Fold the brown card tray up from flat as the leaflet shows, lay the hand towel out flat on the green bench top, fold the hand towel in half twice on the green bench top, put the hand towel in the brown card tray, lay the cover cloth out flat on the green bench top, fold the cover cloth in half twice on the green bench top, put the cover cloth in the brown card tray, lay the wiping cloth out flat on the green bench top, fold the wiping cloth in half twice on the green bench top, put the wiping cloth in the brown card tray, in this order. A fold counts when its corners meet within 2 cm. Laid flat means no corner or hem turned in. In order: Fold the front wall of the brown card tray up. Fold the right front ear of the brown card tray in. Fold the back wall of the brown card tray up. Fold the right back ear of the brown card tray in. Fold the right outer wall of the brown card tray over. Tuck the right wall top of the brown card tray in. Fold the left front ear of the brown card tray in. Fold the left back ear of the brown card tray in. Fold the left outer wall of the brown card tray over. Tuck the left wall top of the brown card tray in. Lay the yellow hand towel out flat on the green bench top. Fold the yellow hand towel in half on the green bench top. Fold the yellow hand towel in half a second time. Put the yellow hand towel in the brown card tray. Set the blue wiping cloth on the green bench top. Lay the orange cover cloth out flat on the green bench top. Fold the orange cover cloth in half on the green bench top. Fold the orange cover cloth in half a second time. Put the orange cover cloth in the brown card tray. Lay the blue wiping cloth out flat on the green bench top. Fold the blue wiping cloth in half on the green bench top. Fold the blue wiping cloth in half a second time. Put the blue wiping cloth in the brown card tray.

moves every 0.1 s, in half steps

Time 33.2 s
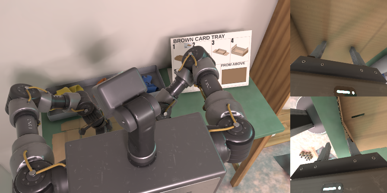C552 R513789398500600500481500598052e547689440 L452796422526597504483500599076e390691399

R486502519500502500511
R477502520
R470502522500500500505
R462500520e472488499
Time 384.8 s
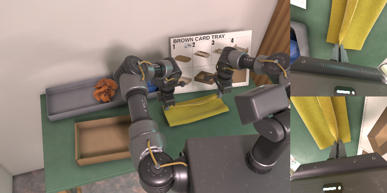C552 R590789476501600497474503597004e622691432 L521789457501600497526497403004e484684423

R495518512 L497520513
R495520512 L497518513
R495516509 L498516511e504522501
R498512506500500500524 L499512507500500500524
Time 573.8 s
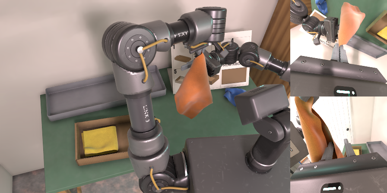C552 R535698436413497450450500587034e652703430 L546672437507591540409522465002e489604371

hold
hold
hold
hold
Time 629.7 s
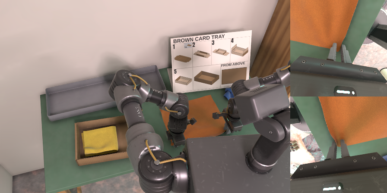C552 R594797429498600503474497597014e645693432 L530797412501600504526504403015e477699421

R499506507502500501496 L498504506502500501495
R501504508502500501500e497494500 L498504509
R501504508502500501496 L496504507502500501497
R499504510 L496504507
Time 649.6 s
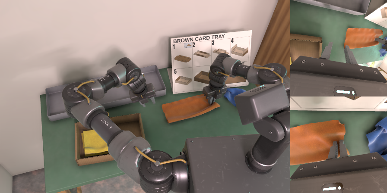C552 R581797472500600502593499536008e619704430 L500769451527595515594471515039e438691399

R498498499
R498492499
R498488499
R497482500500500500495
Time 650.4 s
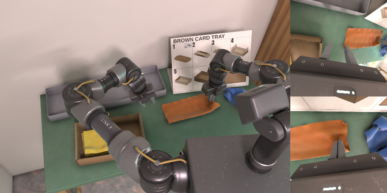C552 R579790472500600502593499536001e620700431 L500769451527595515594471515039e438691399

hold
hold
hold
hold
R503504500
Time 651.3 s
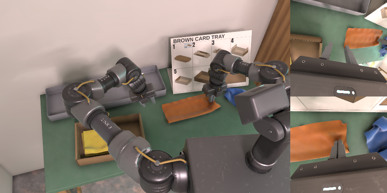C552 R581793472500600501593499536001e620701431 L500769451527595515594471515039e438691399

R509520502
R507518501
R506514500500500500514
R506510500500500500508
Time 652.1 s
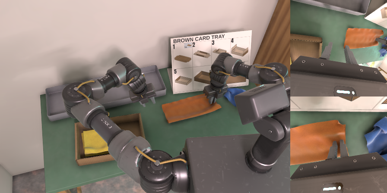C552 R582797473500600502593500536010e620703430 L500769451527595515594471515039e438691399

hold
R500500500
hold
R500490500
R499480502500498500491
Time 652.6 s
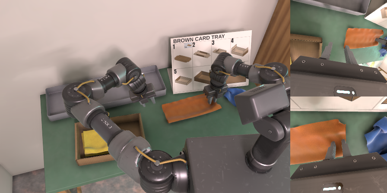C552 R582796473500600502593500536020e620703430 L500769451527595515594471515039e438691399

R495472515501488498500
R489474528504478495488
R485484535505472494500
R485494535504472493494
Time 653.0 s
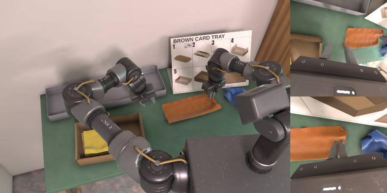C552 R580792477502600504588497547006e614700430 L500768451527595515594471515039e438691399

R488508532502472491500
R487514531504472493500e411532465
R489508522504480495500
hold
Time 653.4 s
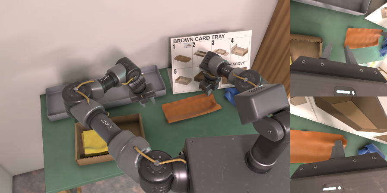C552 R578793483506600506577492563000e598705424 L500769451527595515594471515039e438691399

R500500503
hold
hold
R498510499496500505500
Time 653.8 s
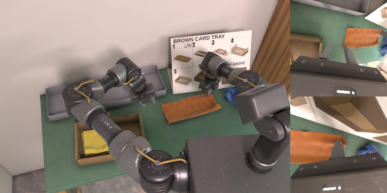C552 R578793483506600506578492563000e598705423 L500769451527595515594471515039e438691399

R498516499493500508500
R498520499495500506500
R502516501
R500512500e506504502
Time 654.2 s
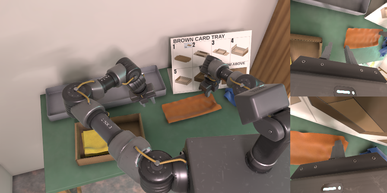C552 R578797483502600503578496563000e597709422 L500769451527595515594471515039e438691399

R500506500502500501514
R502504501502500501507
R505504504500500500510
R506504502
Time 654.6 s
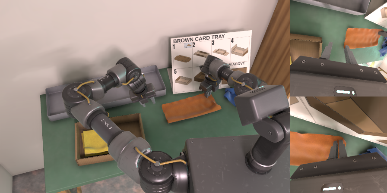C552 R578797484502600504578496563004e598708423 L500768451527595515594471515039e438691399

R506504502500500500509
R506506502
R505506504500500500505
R505506504
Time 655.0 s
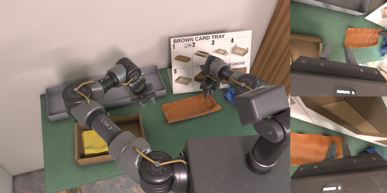C552 R579797484502600503578497563020e598709423 L500768450527595515594471515039e438691399

R503506503500500500506
R506506505
R506504505
R505496504
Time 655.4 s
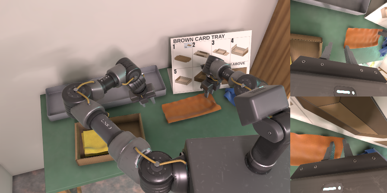C552 R580797485501600503578497563026e599709423 L500769451527595515594471515039e438691399

R504488501
R504482495
R504478490500500500505
R502482491
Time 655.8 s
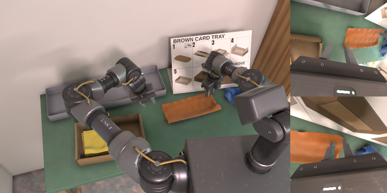C552 R580794484501600504578497563026e601705425 L500769451527595515594471515039e438691399

hold
R500498497
R500498500500500500497
hold
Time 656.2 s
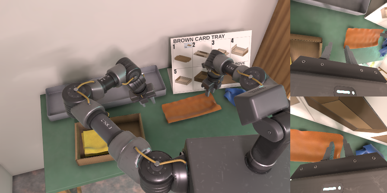C552 R580793484501600504578497563028e603703426 L500769451527595515594471515039e438691399

R501500498
hold
hold
hold
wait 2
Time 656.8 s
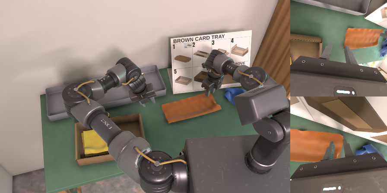C552 R580793484501600503578497563028e603703426 L500769451527595515594471515039e438691399

R503500484496514502515
R507498471493528505528
R506496466495534506500
R503498466496534505522
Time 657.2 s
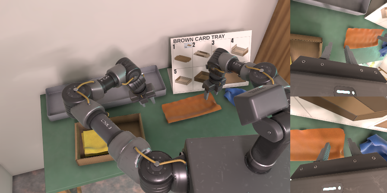C552 R581793478499600501588501548063e611701429 L500769451527595515594471515039e438691399

R500510466496532502500
R498522466497530500500
R497520479500518500500
hold
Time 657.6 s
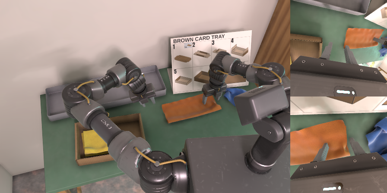C552 R581796473499600500595501532068e618703430 L500769451527595515594471515039e438691399

hold
hold
R498506499
R498512499
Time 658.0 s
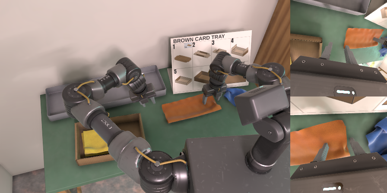C552 R581797473499600500595501533068e618703430 L500769451527595515594471515039e438691399

R500512497
R501508498500500500495
R500504497
R497504497500500500491
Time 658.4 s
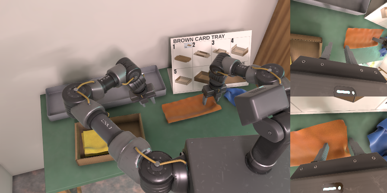C552 R580797473498600500595502533060e617704430 L500768451527595515594471515039e438691399

R494504498
R496504499498500499495
R494504498
R496504499500500500495
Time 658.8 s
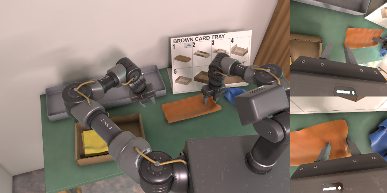C552 R580797473498600499595502532054e616704430 L500769451527595515594471515039e438691399

R494504498
R494504498501500498496
R494504498
R494504498
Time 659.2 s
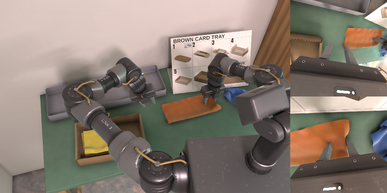C552 R579797472498600500595502532045e616704429 L500768451527595515594471515039e438691399

hold
hold
hold
R497504497500500500496
R494504498500500500490
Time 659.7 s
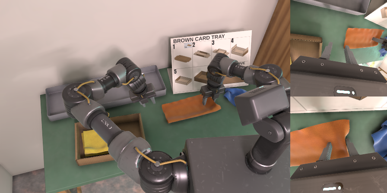C552 R578797472498600500595502532045e616704429 L500768451527595515594471515039e438691399

R494504498
R494504498498500499491
hold
R496506499500500500497
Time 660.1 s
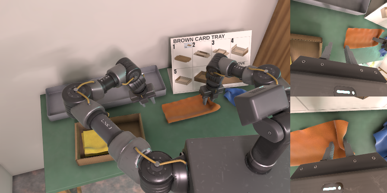C552 R577797472498600499595502532028e614704429 L500768451527595515594471515039e438691399

R494504498
R494504498500498500495
R494506498
R494506498500500500495
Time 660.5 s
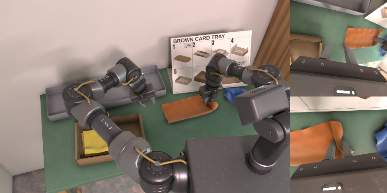C552 R576797472498600499595502533023e614704429 L500768451527595515594471515039e438691399

R493504496
R493504496500500500495
hold
R494506498498500499496
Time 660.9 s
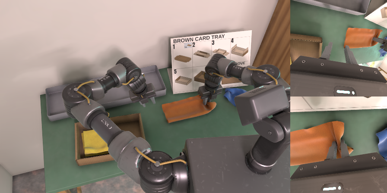C552 R575797471498600500595502532010e613704429 L500768451527595515594471515039e438691399

R494506498
R493504496500500500495
R494506498500500500495
R494506498
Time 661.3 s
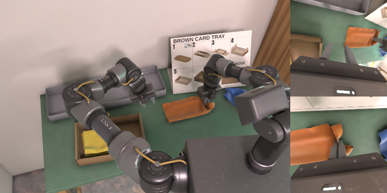C552 R574797471499600499595501532003e612705429 L500768451527595515594471515039e438691399

hold
hold
hold
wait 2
R498498499
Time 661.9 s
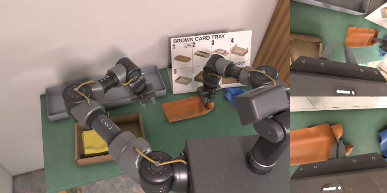C552 R573797471499600499595501532003e611705428 L500768451527595515594471515039e438691399

R498488499
R500474500
R502462501
R503460500
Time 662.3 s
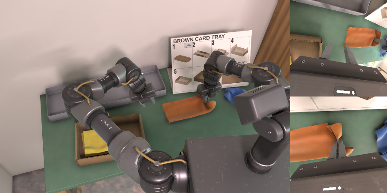C552 R573792471499600499595502532003e613701429 L500769451527595515594471515039e438691399

R503462500
R503470500e510470504
R503476500
hold
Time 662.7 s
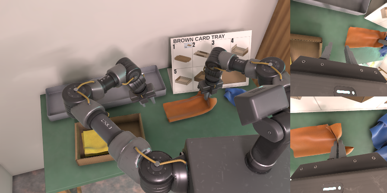C552 R574786471499600499595502532003e615696430 L500769451527595515594471515039e438691399

hold
hold
hold
R494492498502500501500
R487482497502500504500
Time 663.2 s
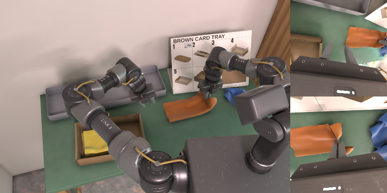C552 R573785470498600500595502532003e616695431 L500769451527595515594471515039e438691399

R480476496502502504500
R474474493503502505500
R467474490503502505500
R460474489505502507500
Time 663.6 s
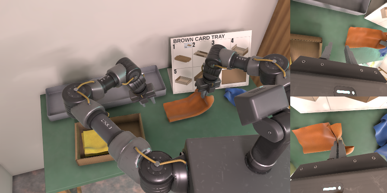C552 R568780469494600502595505531003e616692431 L500769451527595515594471515039e438691399

R451478486505502507500
R444480485503502508500
R444490485502504507500
R448498487502504507500
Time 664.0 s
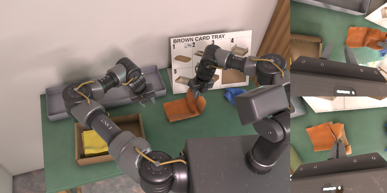C552 R557777466490599504595509529003e613691430 L500769451527595515594471515039e438691399

R455508488503502505500
R464510490503502505500
R471512491503502505500
R475510492
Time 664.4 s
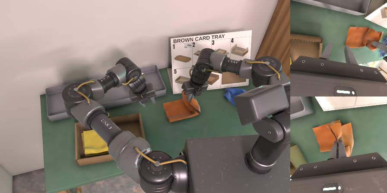C552 R550779464486599507595512528003e609693429 L500769451527595515594471515039e438691399

R485508495
hold
hold
hold
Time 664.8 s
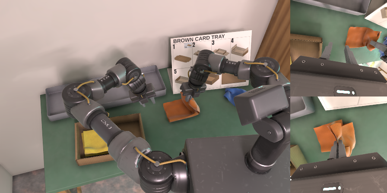C552 R548780464486599507595512528003e608694429 L500769451527595515594471515039e438691399

hold
hold
hold
R493504496
R484512494502502501500
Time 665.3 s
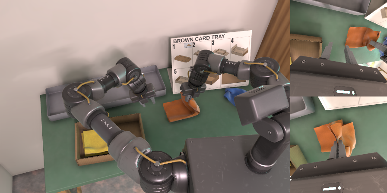C552 R547780463486599507595512528003e608694429 L500769451527595515594471515039e438691399

R474522490500502503500
R470530492500502503500
R467540492502502504500
R468544491
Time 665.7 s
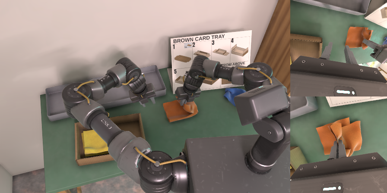C552 R541787462484598508595514526003e603699427 L500769451527595515594471515039e438691399

R474544490503500503500
R477538493503500503500
R487532497
R491524498502500504500
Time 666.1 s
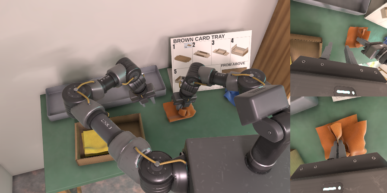C552 R537794461482598509595515527003e598705424 L500769451527595515594471515039e438691399

hold
R500504500
hold
R500500500
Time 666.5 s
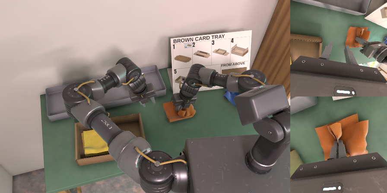C552 R537795461481598509595516527003e599706424 L500769451527595515594471515039e438691399

hold
hold
R498500499500500500506
R496498499500500500513
R494498498
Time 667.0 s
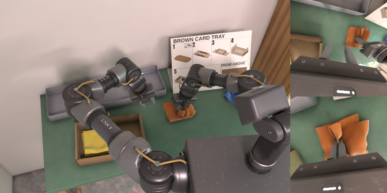C552 R536795460481598509595516527010e598706424 L500769451527595515594471515039e438691399

R491498498500500500514
R491498498
R491498498500500500508
R491498498
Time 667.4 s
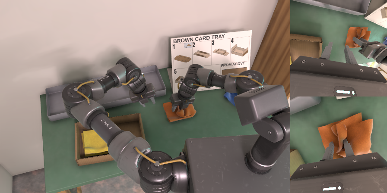C552 R535795460481598509595516527031e596706423 L500769451527595515594471515039e438691399

R491498498500500500508
R490498496
R491498495
hold
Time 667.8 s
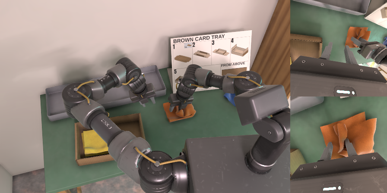C552 R533795459481598509595516527040e594706422 L500769451527595515594471515039e438691399

hold
hold
R494498500502500501500 L493496499501500498500
R489494501502500504505 L485494495500500497500
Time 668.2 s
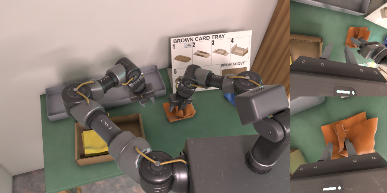C552 R532795459481598510595516527040e594706422 L499768451528595515594470515039e438691398

R479492500502500507500 L480492493501500496500
R476492500503500508503 L480494493
R473494500503500508500 L480496493500500497500
R469494502503500508500 L481496494500500497500
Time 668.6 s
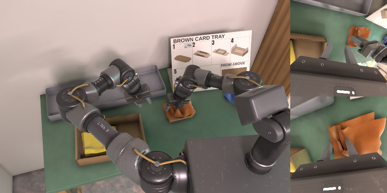C552 R527793460475596512594521527043e594706422 L495767449530594515593468515039e434691394

R470496503503500508500
R472496502
R479496503502500504500
R485498502
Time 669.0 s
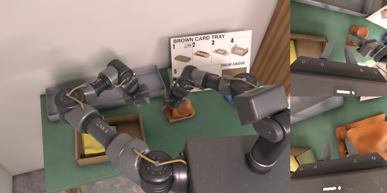C552 R522792460472595513593524528043e591706420 L494767449531594515593467515039e433691393

R493500502502500501500
R497500500
hold
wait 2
R501500496 L496496499501500498500
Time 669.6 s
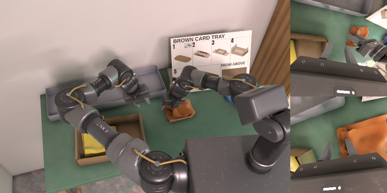C552 R521792460472595513593524528043e590706420 L494767449531594515593467515039e433691393

R502500489 L490492496501500496500
R504500483 L487492497502500494500
R504498480 L488492495501500496500
R505498476499500502500
